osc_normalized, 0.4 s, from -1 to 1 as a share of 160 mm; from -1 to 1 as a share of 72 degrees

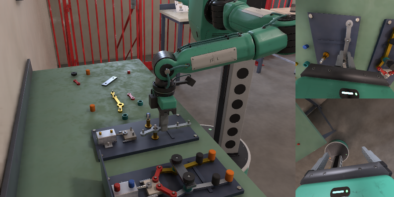R 456 -321 1143, -1 0 -100, -9 -100 0, 110. L 380 679 916, 0 0 -100, -16 99 0, 11. Base. Camera 471 1393 1397, -5 -88 -47, -100 6 0

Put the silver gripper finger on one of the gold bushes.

[0.000, 0.000, 0.000, 0.000, 0.000, 0.000, -1.00, 0.005, 0.003, -0.018, 0.000, 0.000, 0.000, 1.00, 0.000, 0.000, 0.000]
